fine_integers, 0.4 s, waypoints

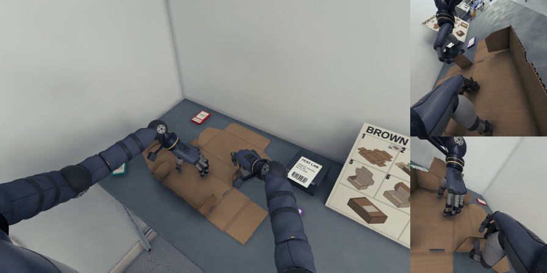R 652 -51 912, 13 30 -94, 61 73 32, 10, tips 20 30 106, 18 67 107, 6 44 74, -9 40 66, -21 39 59. L 604 121 866, 2 -1 -100, -19 98 -1, 83, tips 16 4 124, 21 -93 126, 4 -95 125, -13 -97 121, -27 -96 107. Base. Camera 111 -276 1655, 61 39 -69, 47 -88 -9
65240,-5140,91150,10288,28942,5185,1003,1992,3008,10648,1767,6669,10735,631,4351,7401,-949,3968,6637,-2142,3869,5948,60418,12070,86617,-2908,31132,-192,8305,1570,372,12405,2132,-9335,12579,428,-9533,12472,-1253,-9658,12141,-2723,-9560,10673,0,0,0

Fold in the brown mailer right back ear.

66474,-1624,89672,10358,29067,2135,1555,1716,2437,10852,1776,6746,10730,631,4355,7414,-949,3971,6650,-2131,3859,5904,60201,12471,84510,-2928,31271,-15,8157,1515,139,12452,2143,-9465,12554,433,-9566,12543,-1258,-9609,12143,-2748,-9694,10653,2,0,-1
